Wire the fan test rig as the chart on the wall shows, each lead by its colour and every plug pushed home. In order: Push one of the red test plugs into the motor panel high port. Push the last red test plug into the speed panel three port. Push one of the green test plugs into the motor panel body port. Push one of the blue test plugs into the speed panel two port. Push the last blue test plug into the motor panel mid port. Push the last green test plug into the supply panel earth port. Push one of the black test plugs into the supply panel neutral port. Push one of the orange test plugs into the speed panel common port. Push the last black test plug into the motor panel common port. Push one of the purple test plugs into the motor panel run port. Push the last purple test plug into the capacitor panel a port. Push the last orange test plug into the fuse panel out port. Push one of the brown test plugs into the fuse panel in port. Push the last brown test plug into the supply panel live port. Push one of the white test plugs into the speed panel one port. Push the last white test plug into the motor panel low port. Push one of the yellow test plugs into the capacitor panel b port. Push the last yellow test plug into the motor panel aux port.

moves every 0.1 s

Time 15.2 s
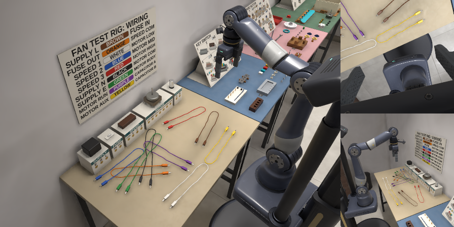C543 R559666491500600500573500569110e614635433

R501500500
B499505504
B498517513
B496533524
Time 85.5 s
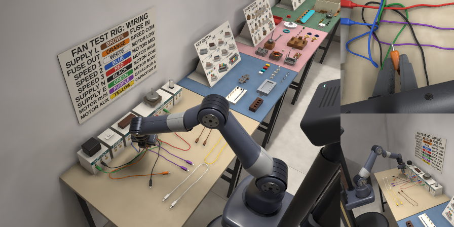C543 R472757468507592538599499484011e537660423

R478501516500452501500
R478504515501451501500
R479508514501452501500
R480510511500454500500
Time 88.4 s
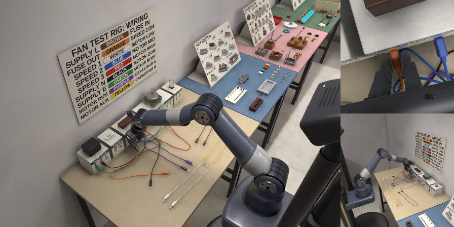C543 R450766482469592524561500579023e534669435

hold
R503494497
R507483493
R511476483500490500500
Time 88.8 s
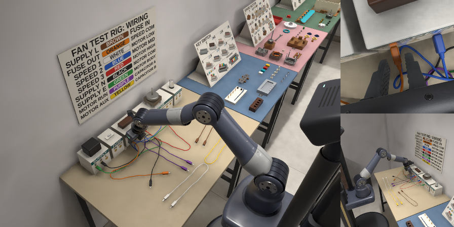C543 R452763481469592524561500579026e535667434

R514476471500472500500
R516483462499459500500
R518491459499454500500
R518498460500453499500
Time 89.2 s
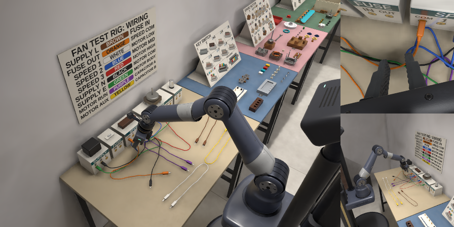C543 R457756468462592509521500598026e544657430

R519500460500451499500
R519501459499451500500
R519502460499452500500
R519502460500452499500
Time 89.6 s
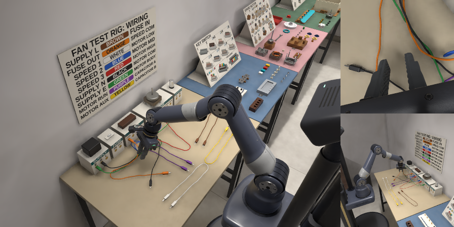C543 R466757449468592479443499582026e547655429

R519504461500452499500
R520507463500453499500
R520511466500454500500
R516515473499462500500
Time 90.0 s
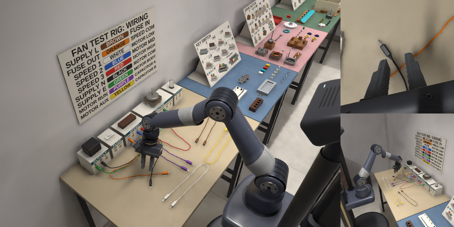C543 R474760433490593464403499526026e543656426

R511518483500474499500
R507515491500485500500
R504507497
hold
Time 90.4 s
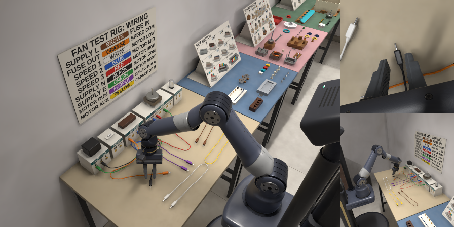C543 R477766428500593462400500499026e539659425

R501499500500500500500
hold
R501505500
R501516499
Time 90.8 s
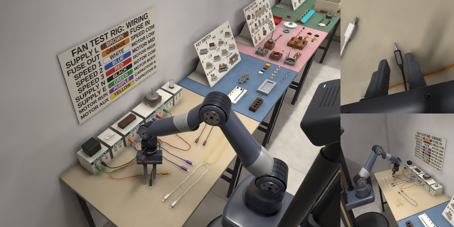C543 R477768427500593462400500499026e539660425

R501522498
R501520499
R502514500
R502507500
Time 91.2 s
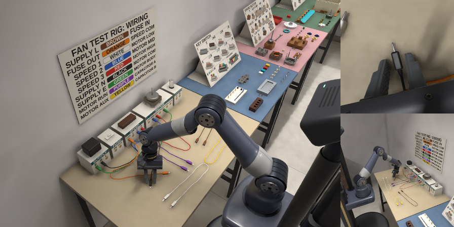C543 R477776427500593462400500499026e535664427

R501501500
hold
hold
R501499500500500500474
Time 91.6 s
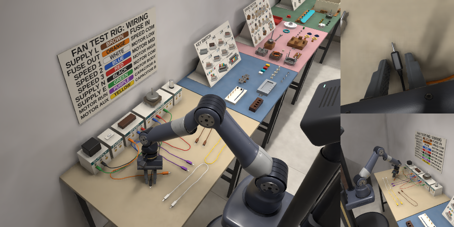C543 R477776427500593462400500499025e535664427

hold
hold
hold
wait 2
R501492501
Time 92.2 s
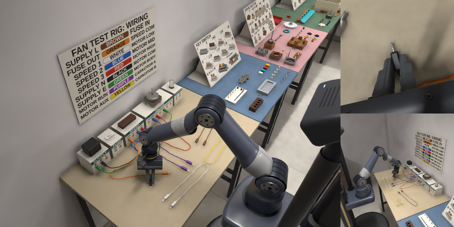C543 R477776427500593462400500499011e535664427

R501480503
R501471506
R501471509
R501479509
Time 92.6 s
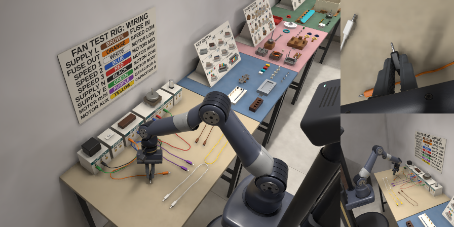C543 R477766429500593463400500499011e539660426

R501489505
hold
hold
R504497514500509500500
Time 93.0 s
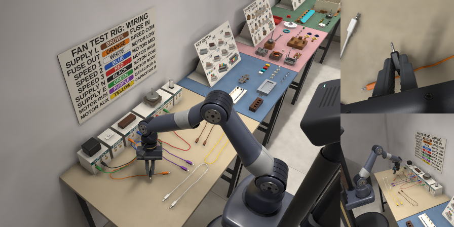C543 R477763431500593462400500499011e540659426

R508493530500520500500
R512490548500532500500
R514489560500540500500
R515488565500544500500
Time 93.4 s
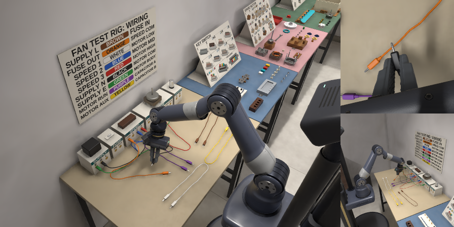C543 R480760446487593465406500535011e548655434

R516488567500545500500
R518490569500546500500
R519493571501546500500
R517496570501545500500
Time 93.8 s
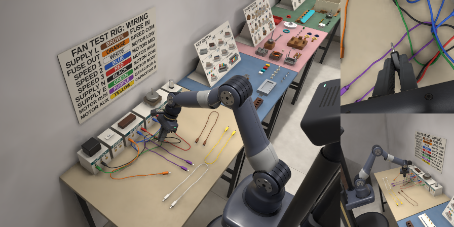C543 R488756480466592483458501591011e558653441

R517498570501546500500
R519502569501547500500
R518506566501545500500
R510514565501544500500
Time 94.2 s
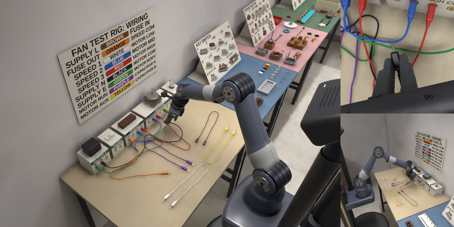C543 R496757510463592509525501597011e561656449

R499521558501538500500
R491522542501525500500
R488518524501512500500
R492509509
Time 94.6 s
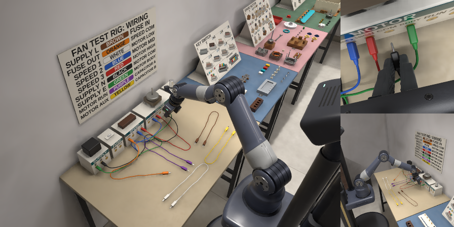C543 R494765529469592523561501579011e556666458

R497503501
hold
R500500499500500500500
hold
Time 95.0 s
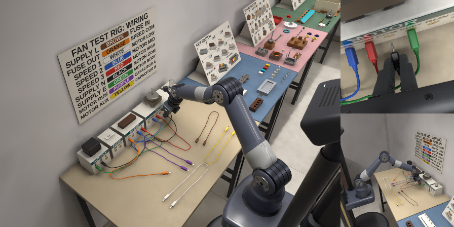C543 R493766529469592523561500579011e555667458

hold
R498499500
R496499502
R495499503
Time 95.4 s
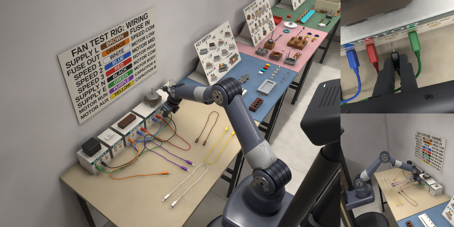C543 R492766530470592523561500579011e554668459

R495499504
R495498504
R494498505
R492499506
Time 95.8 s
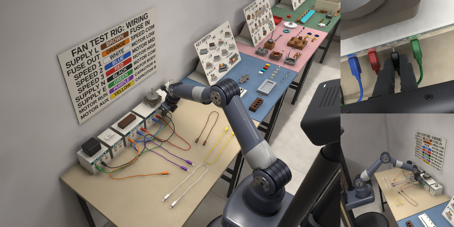C543 R490766532470593523561500579011e553671460

R492499506
R493499505
hold
R499499501
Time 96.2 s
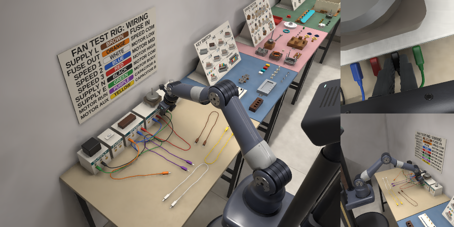C543 R488766533471593523561500579011e552672461

R502499499
R503499498
hold
R502498498
hold
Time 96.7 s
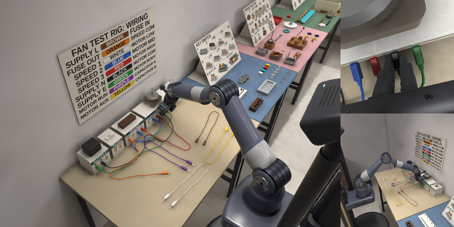C543 R488766533469592524561500579011e552671460

R502498498500500500517
hold
hold
hold
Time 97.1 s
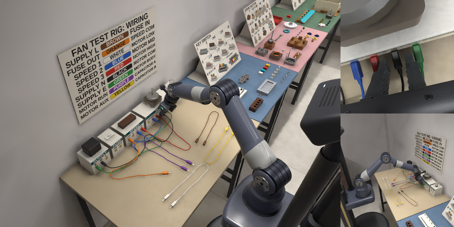C543 R489766532469592524561500579028e553671460

R501498500
R503485498500501500500
R506471494500505500500
R513460485499521499500
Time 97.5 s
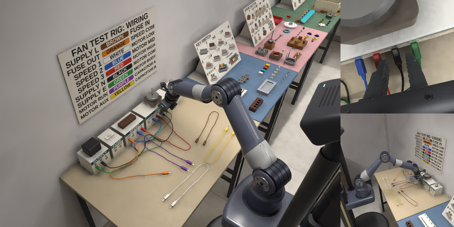C543 R489762532470592524562500578028e554667457

R521458477499537499500
R528468467499545499500
R531482459499546499500
R533492454499548499500
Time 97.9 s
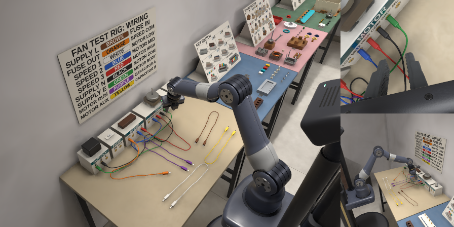C543 R499747520487593534594500535028e559654443

R533498452498549500500
R533502450498550500500
R533503446498552500500
R532503442498553500500
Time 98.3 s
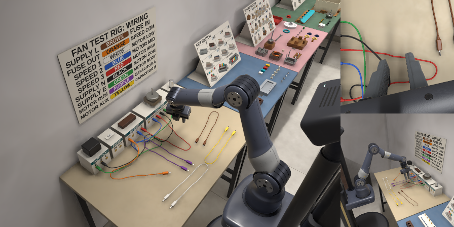C543 R513746499512594533593501463028e561648432

R528502440498553500500
R520503440498552501500
R512506437499553501500
R505518443499552501500
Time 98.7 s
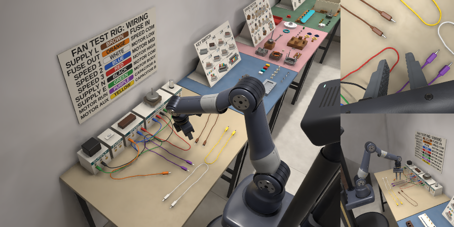C543 R523748471530595511531501405028e563645425

R502534454499551501500
R501540470499542501500
R500536485499527501500
R500525494499516501500
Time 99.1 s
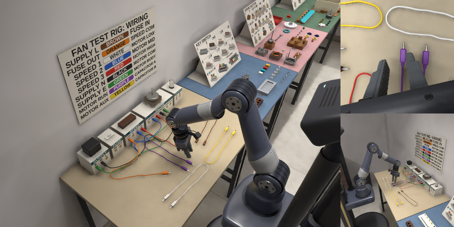C543 R523763457530595492471501404028e557648429

hold
hold
hold
R501500500
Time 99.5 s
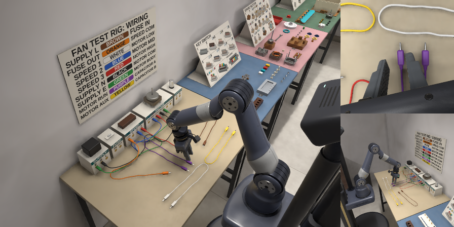C543 R523765456529595490466500406028e556649430

R500503500
R499512499500501501500
R498521499501501503500
R498523499
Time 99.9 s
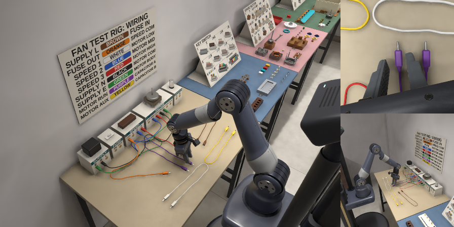C543 R522772456527596490465500406028e554651431

R499520499501501502500
R500512499
hold
hold
R501500500500500500472
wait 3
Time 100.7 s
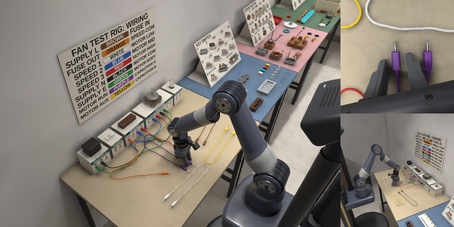C543 R522776456526596490465500406028e551653433

hold
hold
hold
hold
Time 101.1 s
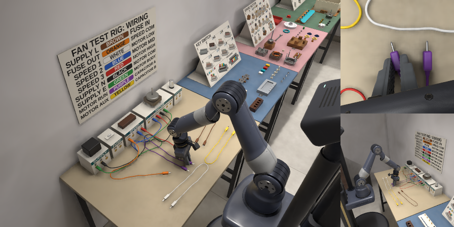C543 R522776456526596490465500406011e551653433

hold
hold
R501497501
R500486502
R499475504
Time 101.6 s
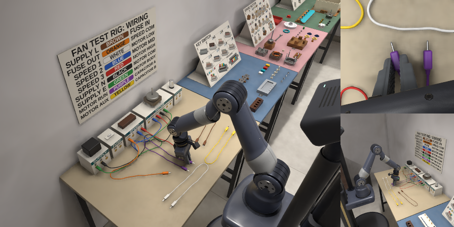C543 R522775456526596490465500406011e552652432

R498471507
R498474509
R499485506
hold
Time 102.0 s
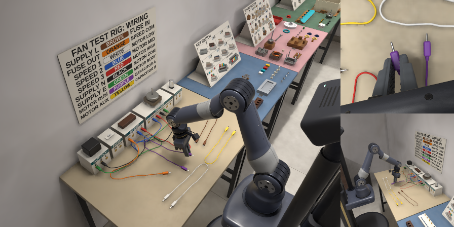C543 R521764459526596490465500407011e557649430

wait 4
R500500500
hold
hold
R501498502500498500500
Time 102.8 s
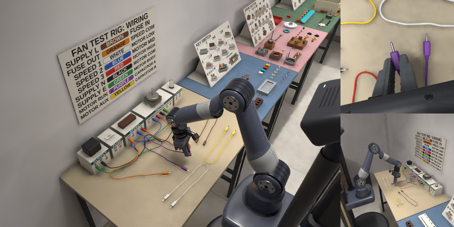C543 R521764459526596490465500406011e556649430

R504495512500489500500
R507492524500478500500
R509490537500466500500
R509489548500456500500
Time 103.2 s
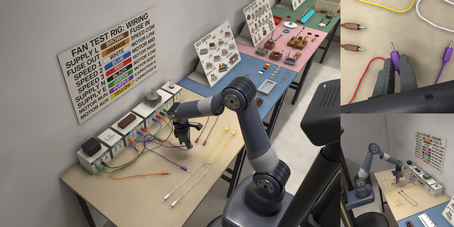C543 R523760472527596501505500400011e558649432

R506489552500451500500
R503490551501450500500
R499492551501450500500
R496494552501449500500
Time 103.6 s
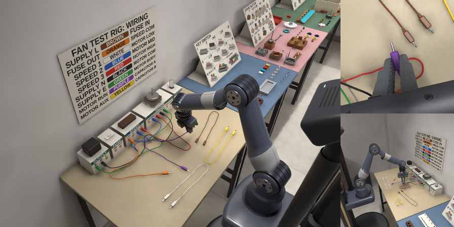C543 R524757494519596519571500430011e561649436

R492497552500450500500
R489499551500450500500
R485500550500450501500
R483501546501452501500
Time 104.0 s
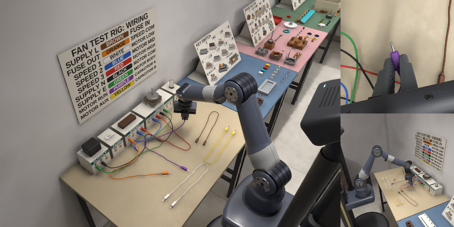C543 R518756516501596527600500497011e562653444

R482503545501452501500
R481505543500452500500
R479510540500453500500
R475515536501455501500
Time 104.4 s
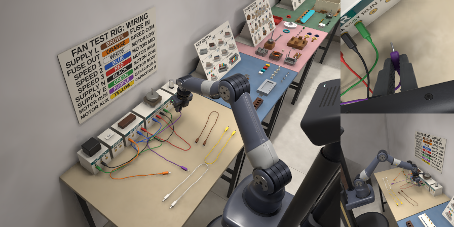C543 R509760535483596521577500563011e561663457

R477518527501468501500
R483518518500484501500
R489512509500494501500
R496504503
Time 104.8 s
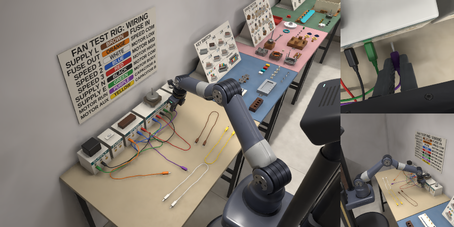C543 R503766542478596516561500579011e557675467

hold
R501499499
hold
R500499500
R499500502
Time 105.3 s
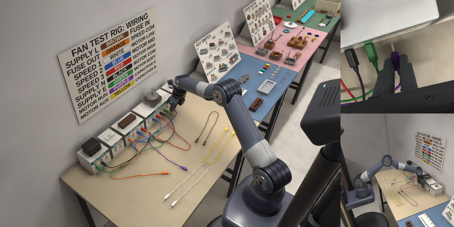C543 R502766542478596517561500579011e557675467

R497500503
R496499504
R495499504
R494499504
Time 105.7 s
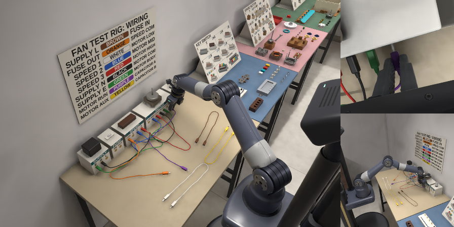C543 R500766543478596516561501579011e556678468

R493499506501500500500
R492500506
R494500505
R495500504
